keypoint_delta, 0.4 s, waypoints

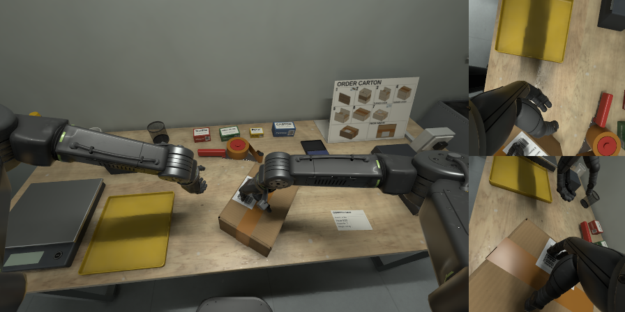R 67 546 275, 25 95 -18, -76 31 57, 81, tips 13 -11 103, 17 88 105, 5 91 105, -10 90 102, -24 88 86. L -111 491 353, 37 54 75, 40 -83 40, 25, tips 12 -20 104, 17 -58 105, 4 -59 105, -11 -59 102, -23 -61 92. Base. Head 0 49. Camera 1559, 0 75 66, 100 0 0

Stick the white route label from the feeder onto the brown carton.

R500504499502497497503501496t500501500i500502500m498495501r500500500l501501499 L501500500501497502497504498t500500500i500500500m500500500r500500500l501499500 B500500500 E500500
